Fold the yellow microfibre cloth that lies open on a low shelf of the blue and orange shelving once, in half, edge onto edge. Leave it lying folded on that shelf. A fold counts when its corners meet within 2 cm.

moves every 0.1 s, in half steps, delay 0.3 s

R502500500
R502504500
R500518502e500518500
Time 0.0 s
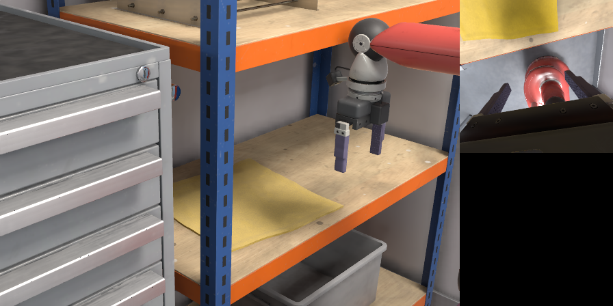C523 R562623535500600500568500573110e632572484

R500534502e500536500
R502548500e500544500
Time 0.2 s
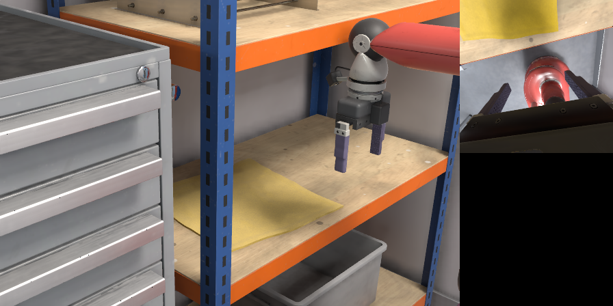C523 R562623535500600500568500573110e632572484

R502550500e502542498
R502546500e500542500
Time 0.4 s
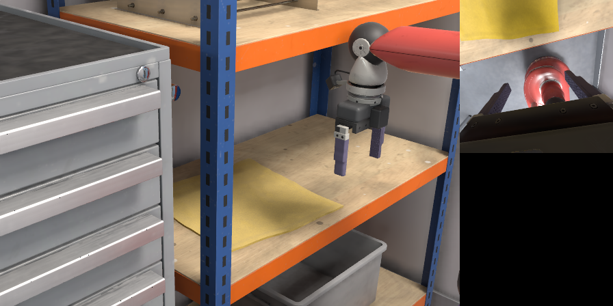C523 R562628535500600500568500573110e632576484

R502540500e500542500
R500538500e500542500
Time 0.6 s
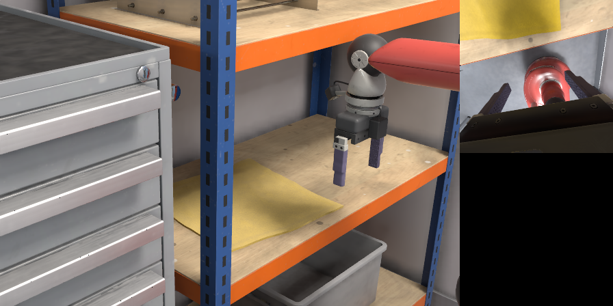C523 R562632535500600500568500573110e632578484

R500532502e500542502
R500516502e498530502
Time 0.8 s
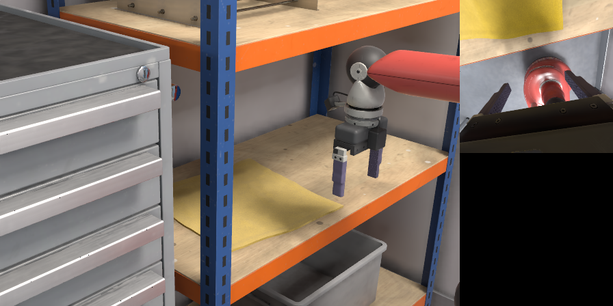C523 R562637535500600500568500573110e632582484

hold
R502500500
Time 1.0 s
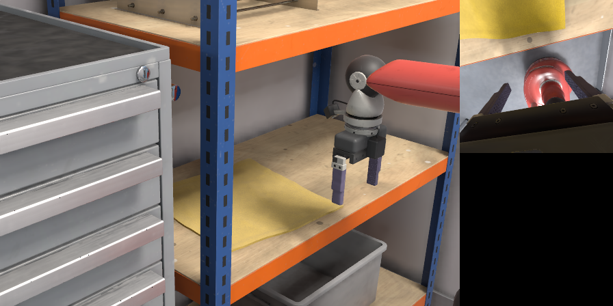C523 R562641534500600500568500573110e632587484

hold
hold
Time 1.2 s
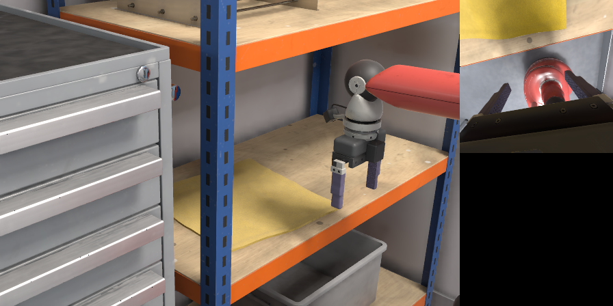C523 R562642535500600500568500573110e632591484

R477502494503494505491
R451502489507486507473
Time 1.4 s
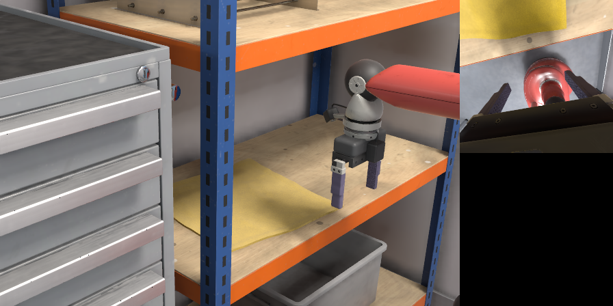C523 R562642535500600500568500573110e632591484

R424504481512478510500
R406504478516472513475
R395506474518470514500
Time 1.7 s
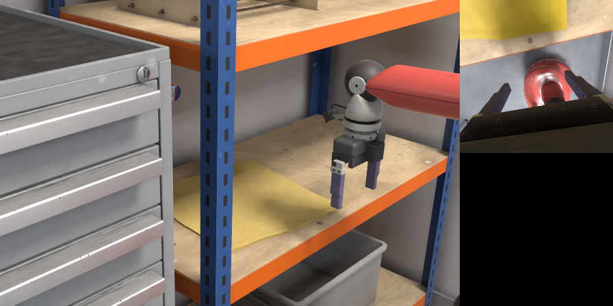C523 R560642534499600501567500574106e632591484

R393510473516470513485
R391512471505468505500
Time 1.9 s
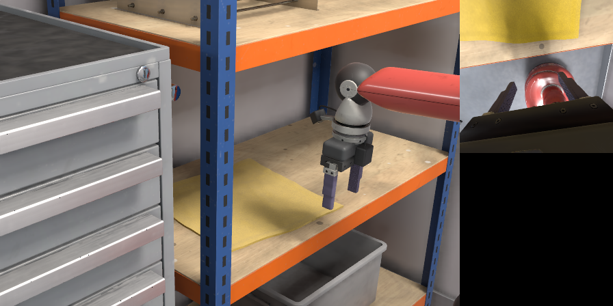C523 R552643532495600505561499579083e630590486

R391514473497468495487
R393518473492468490500
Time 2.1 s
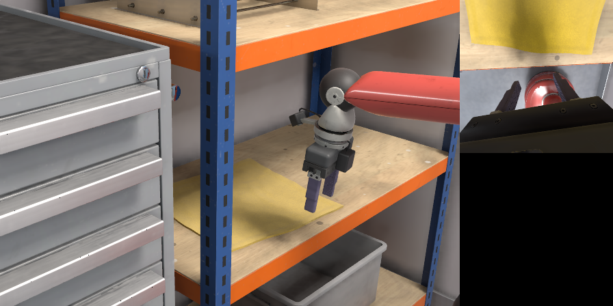C523 R541643529490599511552496585067e627590489

R395520474492468490489
R399524475490468490500
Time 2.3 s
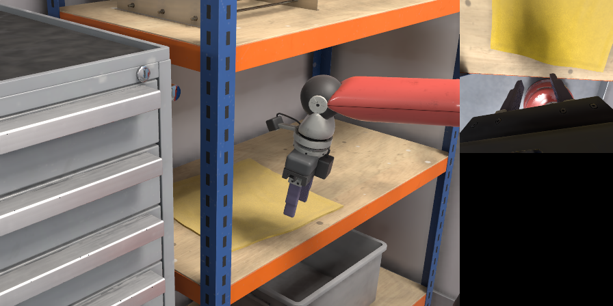C523 R529644526486598512542495591054e620589493

R411530477490472488500
R444536485494484489500
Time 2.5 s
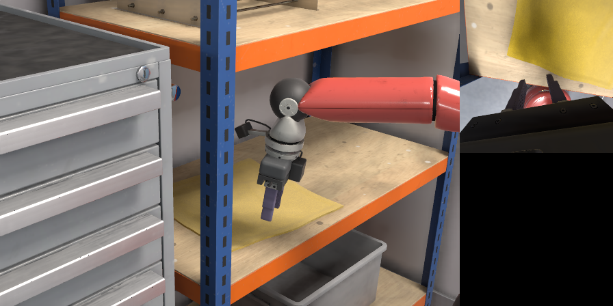C523 R517646523489599508531496595041e609590499

R475538493498494491500
R496522499
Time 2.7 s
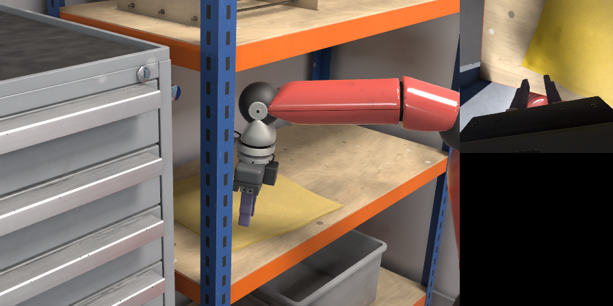C523 R506649520493600503519498598030e597592505

R500508500
R502498500500500500500
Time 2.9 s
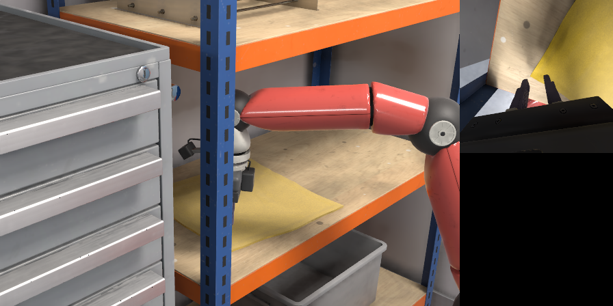C523 R499653519498600500512500599030e587595509

hold
hold
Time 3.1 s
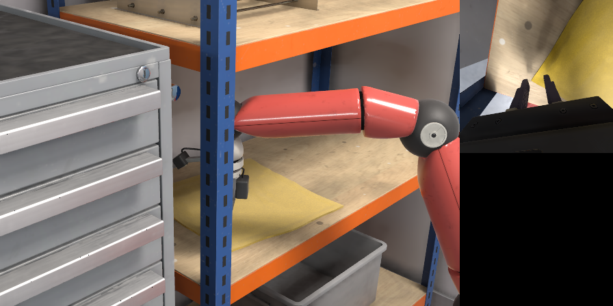C523 R498656518500600500511500599030e585596510

hold
hold
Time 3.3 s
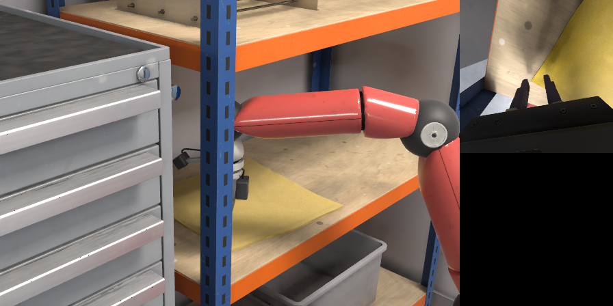C523 R498656518500600500511500599030e585596510

hold
R504498501
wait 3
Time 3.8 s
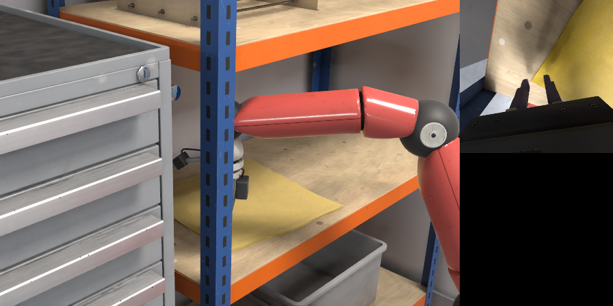C523 R498656518500600500511500599030e585596510

R504500501
R506502501
R507504503
R509504504500502500500
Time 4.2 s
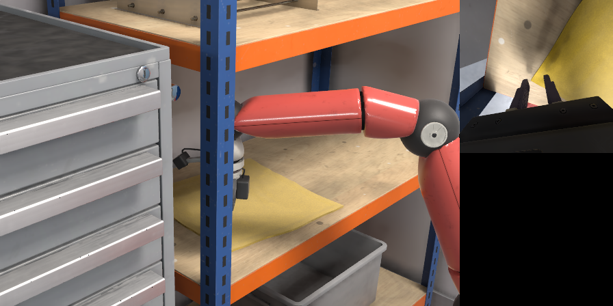C523 R498656519500600500511500599030e585596510

R510504502
R508506501
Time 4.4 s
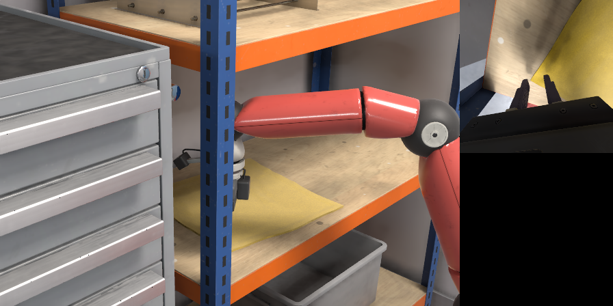C523 R499657519500600500511500599030e586596510

R508506501
R509504504
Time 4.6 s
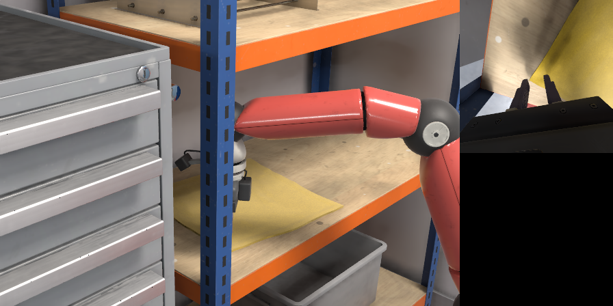C523 R500657519500600500512500599030e586596510

R508506501
R504510501500502500500
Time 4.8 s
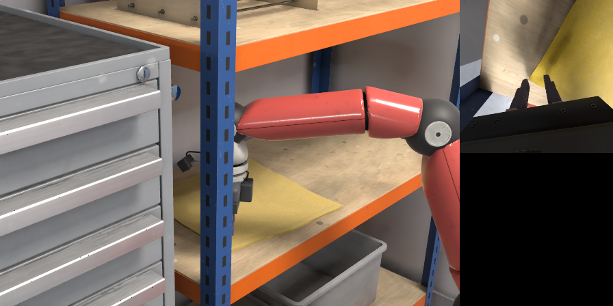C523 R500658519500600500512500599030e587595509

R502510500
R502508500
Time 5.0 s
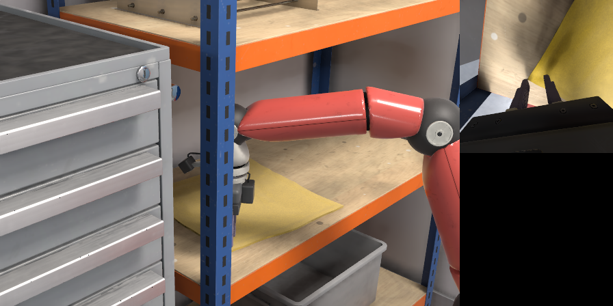C523 R501659519500600500512500599030e588595509

R502510500
R502510500
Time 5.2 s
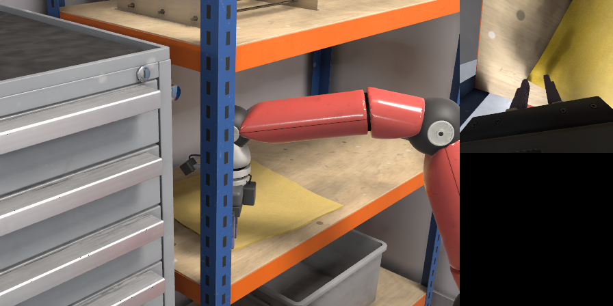C523 R501660520500600500512500599030e588595509

R502510500
R502510500
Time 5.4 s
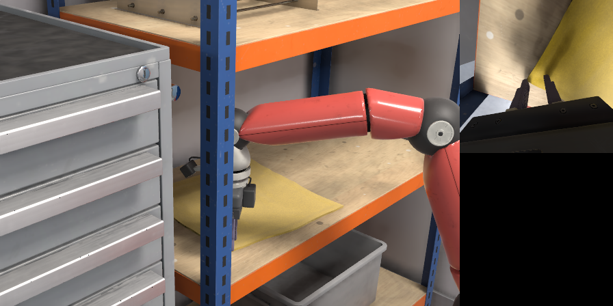C523 R501661520500600500513500599030e588595509

R502498500
hold
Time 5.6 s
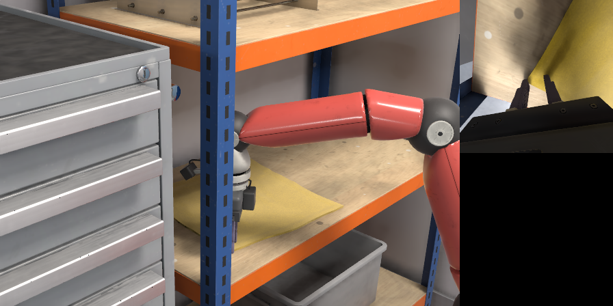C523 R502662520500600500513500599030e588595509

hold
hold
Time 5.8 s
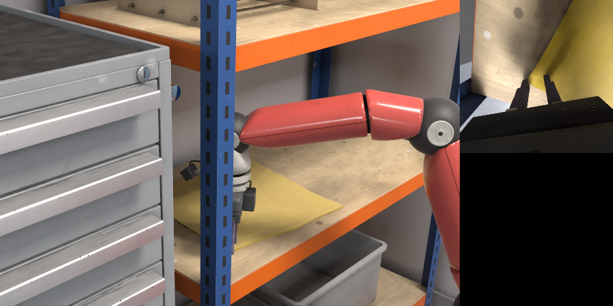C523 R502663520500600500513500599030e588595509

hold
hold
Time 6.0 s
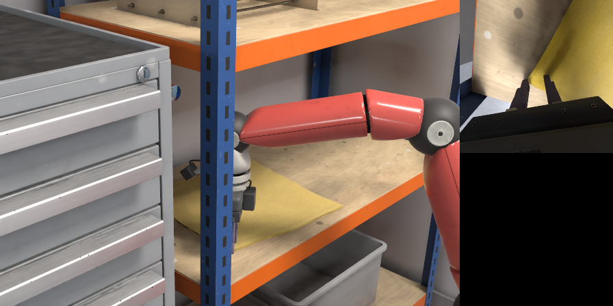C523 R502663520500600500513500599030e588595509

R500500500500500500490
R502500502500500500490
R501500504500500502490
R503502507
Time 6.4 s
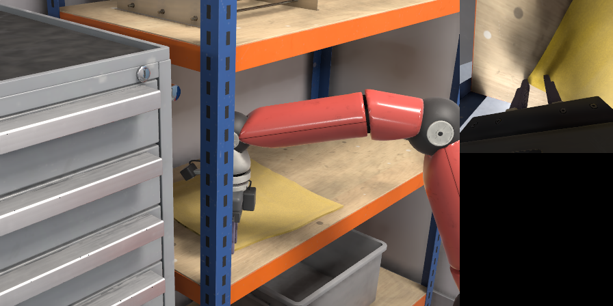C523 R502663520500600500513500599030e588595509

R503502507500500500490
R503502507500500500496
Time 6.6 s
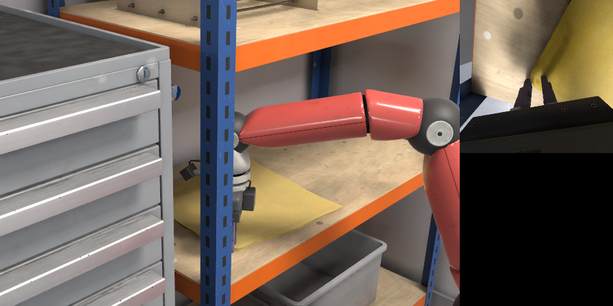C523 R501663520500600500513500599020e588595509

R503502507500500500495
R503502507
